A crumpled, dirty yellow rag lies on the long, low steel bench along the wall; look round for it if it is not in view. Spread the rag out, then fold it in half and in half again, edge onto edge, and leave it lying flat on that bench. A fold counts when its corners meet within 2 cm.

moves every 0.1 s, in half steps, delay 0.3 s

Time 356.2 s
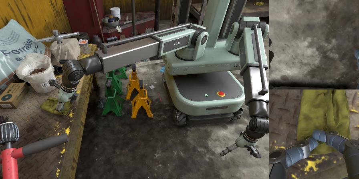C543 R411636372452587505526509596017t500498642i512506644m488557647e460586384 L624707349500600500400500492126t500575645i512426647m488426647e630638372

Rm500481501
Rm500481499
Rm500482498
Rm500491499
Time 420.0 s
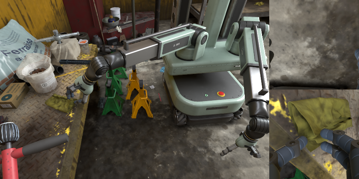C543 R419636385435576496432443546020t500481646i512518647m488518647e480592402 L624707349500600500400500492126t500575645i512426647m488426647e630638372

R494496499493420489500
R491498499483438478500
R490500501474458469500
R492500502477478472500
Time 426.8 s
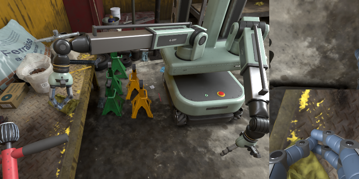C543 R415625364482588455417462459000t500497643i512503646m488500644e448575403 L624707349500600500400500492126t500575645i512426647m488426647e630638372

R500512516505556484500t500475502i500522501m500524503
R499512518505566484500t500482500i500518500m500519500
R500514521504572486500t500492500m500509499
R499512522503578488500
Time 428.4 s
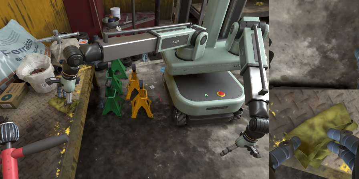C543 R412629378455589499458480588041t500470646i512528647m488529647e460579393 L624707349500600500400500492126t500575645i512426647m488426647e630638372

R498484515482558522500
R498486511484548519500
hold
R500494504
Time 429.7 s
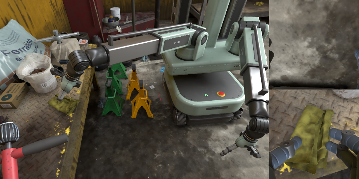C543 R411626383443581515516493599040t500472645i512533647m488524647e466580389 L624707349500600500400500492126t500575645i512426647m488426647e630638372

Rm500492499
hold
hold
R490502506498480499500
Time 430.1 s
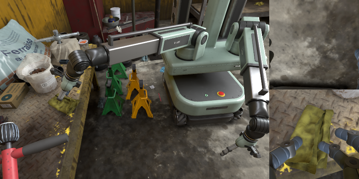C543 R411626383443581515516493599036t500473645i512540647m488512647e466580389 L624707349500600500400500492126t500575645i512426647m488426647e630638372

R481506509498460496500
R472508516496444495500
R470508515495440493500
R469508517494438494500
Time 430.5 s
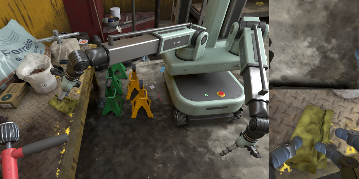C543 R411626383443581513513493599034t500473645i512540647m488508647e465580390 L624707349500600500400500492126t500575645i512426647m488426647e630638372

R469508517494438494500
R469508517494438494500
R470508515494440494500
R479514508496456495500
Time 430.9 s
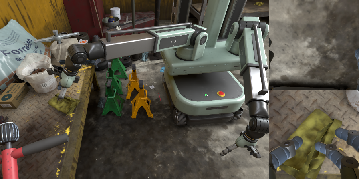C543 R406628385446584493480496598034t500473645i512540647m488508647e460581403 L624707349500600500400500492126t500575645i512426647m488426647e630638372

R489520503
R497526498
R499526497
R499524495
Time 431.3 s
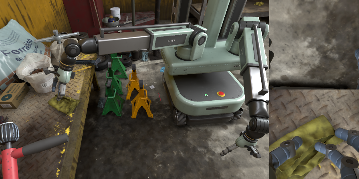C543 R401631387454585473449500586034t500473645i512540647m488508647e452582414 L624707349500600500400500492126t500575645i512426647m488426647e630638372

R500518493
hold
hold
R501498498
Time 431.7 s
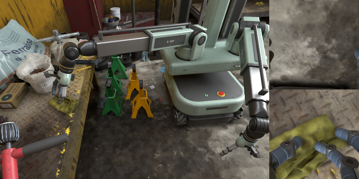C543 R401635387456585471446500584034t500473645i512540647m488508647e450586415 L624707349500600500400500492126t500575645i512426647m488426647e630638372

hold
hold
R500498500
R500500500
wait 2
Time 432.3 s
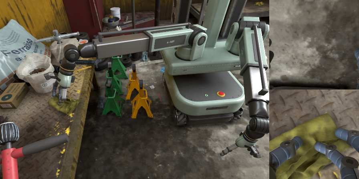C543 R401637386456585471446500584034t500473645i512540647m488508647e450587414 L624707349500600500400500492126t500575645i512426647m488426647e630638372

hold
Rt500509500m500492495
Rt500513501m500490494
Rt500513500m500491494
Rt500510500m500493494
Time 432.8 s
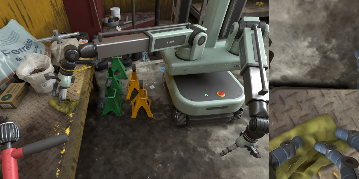C543 R400637386456585471446500584034t500473645i512540647m488508647e450588414 L624707349500600500400500492126t500575645i512426647m488426647e630638372

Rm500494495
Rm500495495
Rm500495495
Rm500495495
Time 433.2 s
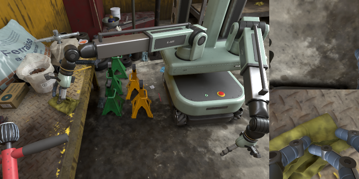C543 R400637386456585471446500584015t500487646i512540647m488497639e450588414 L624707349500600500400500492126t500575645i512426647m488426647e630638372

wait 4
R502492501
R503488499
R501482498
R500480496
R499476495
R500478493
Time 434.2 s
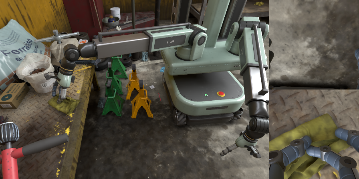C543 R401636386456585471446500584013t500487646i512540647m488495636e450587414 L624707349500600500400500492126t500575645i512426647m488426647e630638372

R500482496
hold
hold
hold
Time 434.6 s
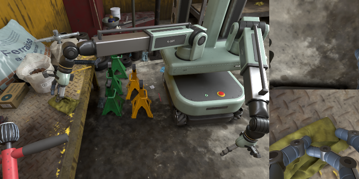C543 R400633385456585471446500584013t500487646i512540647m488495636e450585413 L624707349500600500400500492126t500575645i512426647m488426647e630638372

Rt500512495
Rt500514494
hold
hold
Rt500510495
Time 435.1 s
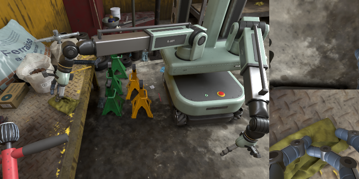C543 R400632385456585471446500584012t500489646i512540647m488495636e450584413 L624707349500600500400500492126t500575645i512426647m488426647e630638372

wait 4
R500492493
R498484487
R498476476
R498474468
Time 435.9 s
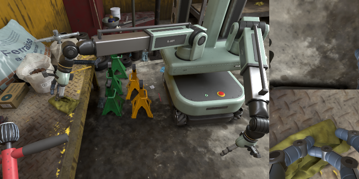C543 R400633385456585471446500584009t500492645i512540647m488497636e450584413 L624707349500600500400500492126t500575645i512426647m488426647e630638372

R495474460
R495478458
R494486455
R494494455
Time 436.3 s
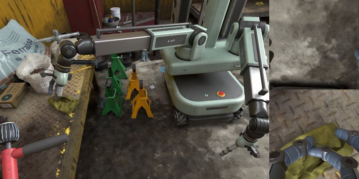C543 R400630382456585471446500584009t500492645i512540647m488497636e449581410 L624707349500600500400500492126t500575645i512426647m488426647e630638372

R495500458498500503500
R496504463496500507500
hold
R501500487
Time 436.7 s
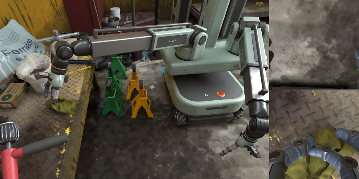C543 R399628374456585471446500584009t500492645i512540647m488497636e448579404 L624707349500600500400500492126t500575645i512426647m488426647e630638372

hold
R501496498499500502500
hold
hold
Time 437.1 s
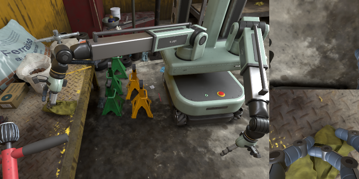C543 R398628370454583470446500584009t500492645i512540647m488497636e448581400 L624707349500600500400500492126t500575645i512426647m488426647e630638372

hold
R506480506501514498500
R511462509502530497500
R518450513503542495500
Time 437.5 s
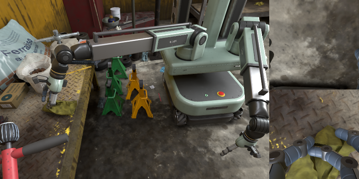C543 R398628369453583470446500584009t500492645i512540647m488497636e449581400 L624707349500600500400500492126t500575645i512426647m488426647e630638372

R522452513503548495500
R527454513502552497500
R530456515501556498500
R533456515499560502500
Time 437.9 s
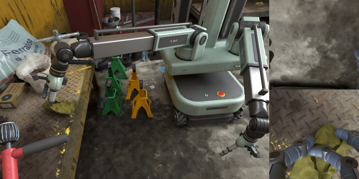C543 R399624371451584477457500590009t500492645i512540647m488497636e451577398 L624707349500600500400500492126t500575645i512426647m488426647e630638372

R531456514498564503500
R528460512496560507500
R524466510496554507500
R517476507496536507500
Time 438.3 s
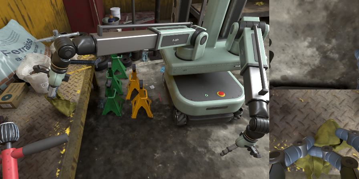C543 R404617374448585493487501599009t500492644i512540647m488497636e456570392 L624707349500600500400500492126t500575645i512426647m488426647e630638372

hold
hold
R503496499500502500500
R501498498
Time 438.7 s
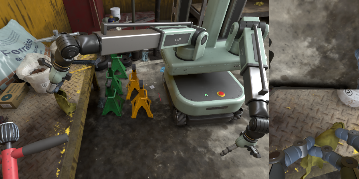C543 R408611376445583508518503598009t500493644i512540647m488497636e461567386 L624707349500600500400500492126t500575645i512426647m488426647e630638372

hold
hold
hold
hold
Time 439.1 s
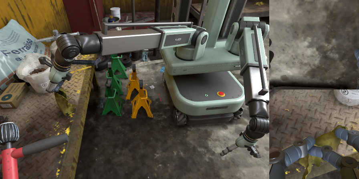C543 R408611376444583509521504598009t500493644i512540647m488497636e462566385 L624707349500600500400500492126t500575645i512426647m488426647e630638372

hold
hold
hold
hold
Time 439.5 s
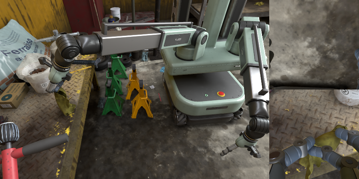C543 R408611376445583509521504598009t500493644i512540647m488497636e462567385 L624707349500600500400500492126t500575645i512426647m488426647e630638372

R502494501
R509484501498508503500
R514472499496518507500
R523464497493524508500
R527460497493528508500
R532464498494530506500
R534468497494532506500
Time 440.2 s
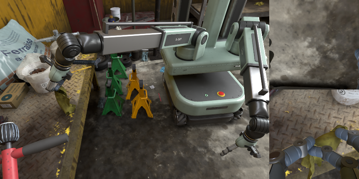C543 R410609376443582511527506596009t500493644i512540647m488497636e463565385 L624707349500600500400500492126t500575645i512426647m488426647e630638372

R538472494494534506500
R541476494494532506500
R540482495495528504500
R535486495496524502500
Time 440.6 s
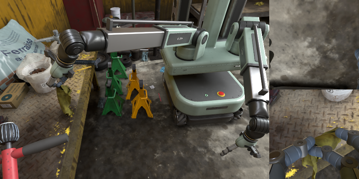C543 R415603376443580518543510590009t500493644i512540647m488497636e467561381 L624707349500600500400500492126t500575645i512426647m488426647e630638372

R523490497
hold
hold
hold
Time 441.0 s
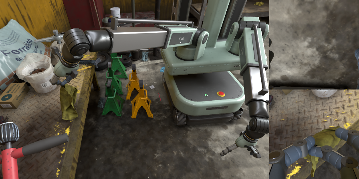C543 R421601375444579525556514581009t500493644i512540647m488497636e472559377 L624707349500600500400500492126t500575645i512426647m488426647e630638372

hold
hold
hold
hold
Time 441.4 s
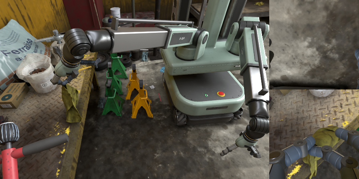C543 R422600375445579526558514580009t500493644i512540647m488497636e473559376 L624707349500600500400500492126t500575645i512426647m488426647e630638372

hold
hold
hold
hold
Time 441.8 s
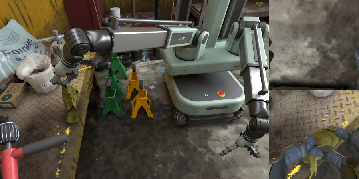C543 R422600375445579526558514580009t500493644i512540647m488497636e473559376 L624707349500600500400500492126t500575645i512426647m488426647e630638372

R525498508
R546502516
R542516515500498500500
R517532510
R489546503501496498500
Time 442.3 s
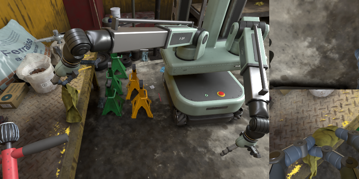C543 R422600375445580526558514580009t500493644i512540647m488497636e474559376 L624707349500600500400500492126t500575645i512426647m488426647e630638372

R470552499
R457552494500496500500
R451548492499494502500
R446544489499492502500
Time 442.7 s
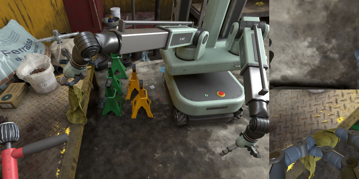C543 R427605377445580525557514581009t500493644i512540647m488497636e478563378 L624707349500600500400500492126t500575645i512426647m488426647e630638372

R445540491499488502500
R445542491499482502500
R447542492501474503500
R448542493502468504500
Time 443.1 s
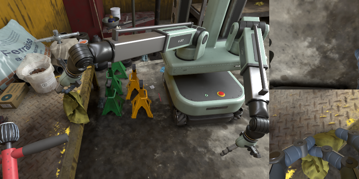C543 R419614376444579523554514583009t500493644i512540647m488497636e471570378 L624707349500600500400500492126t500575645i512426647m488426647e630638372

R448544493502466504500
R448542493503464506500
R447542492503462506500
R446540494504460509500
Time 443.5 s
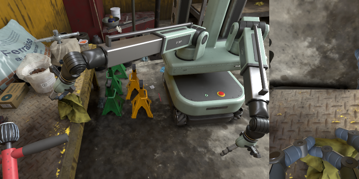C543 R409621374441579516543514589009t500493644i512540647m488497636e465577380 L624707349500600500400500492126t500575645i512426647m488426647e630638372

R447538492505458512500
R448536493505460515500
R451530492507462516500
R458524492507468516500
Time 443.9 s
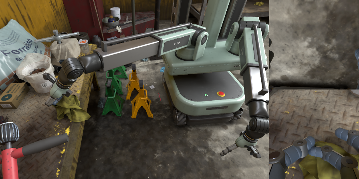C543 R400629372436577505523513597009t500493644i512540647m488497636e459585384 L624707349500600500400500492126t500575645i512426647m488426647e630638372

R466518494505472515500
R480510495503482511500
hold
hold
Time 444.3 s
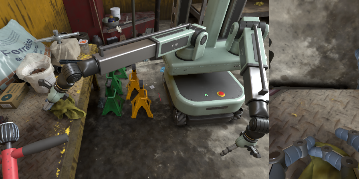C543 R392634371430571493500510600009t500493644i512540647m488497636e455592389 L624707349500600500400500492126t500575645i512426647m488426647e630638372

hold
hold
hold
R498506499
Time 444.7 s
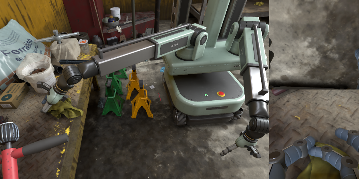C543 R389636370428568488492508599008t500493644i512540647m488497636e454595391 L624707349500600500400500492126t500575645i512426647m488426647e630638372

R494512499
R494512499
hold
hold
hold
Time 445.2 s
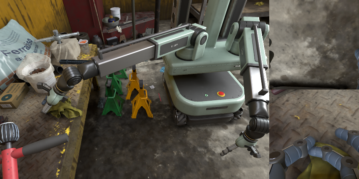C543 R388637370428568488492508599008t500493644i512540647m488497636e454596391 L624707349500600500400500492126t500575645i512426647m488426647e630638372

hold
Rt500486501m500512507
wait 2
Rm500509505
Rm500506504
